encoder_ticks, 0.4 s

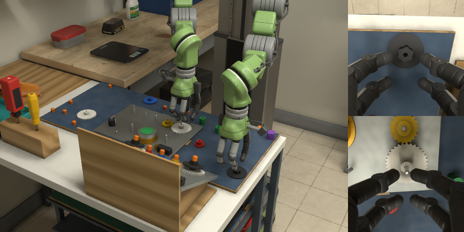R joints -39 26 21 56 134 129 -12, 493 137 73, 0 0 -100, -100 -7 0, 12, tips 19 -15 144, 18 13 144, -18 12 143, -18 -12 143. L joints 19 32 3 70 133 130 -59, 572 368 53, 0 0 -100, 99 12 0, 33, tips 18 24 146, 18 -25 147, -18 -25 146, -18 25 146. Torso joints 805. Base. Camera 1470 883 793, -67 -54 -50, -63 78 -1
1605,2346,2285,2687,3571,3515,1917,12,19,-15,144,18,13,144,-18,12,143,-18,-12,143,2265,2407,2078,2840,3561,3527,1373,33,18,24,146,18,-25,147,-18,-25,146,-18,25,146,805,0,0,2048

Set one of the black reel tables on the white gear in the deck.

1648,2155,2428,2811,3470,3658,1766,31,19,-23,147,18,24,147,-18,23,146,-18,-23,147,2265,2406,2078,2840,3562,3526,1370,33,18,25,146,18,-26,147,-18,-26,146,-18,26,147,805,0,0,2048
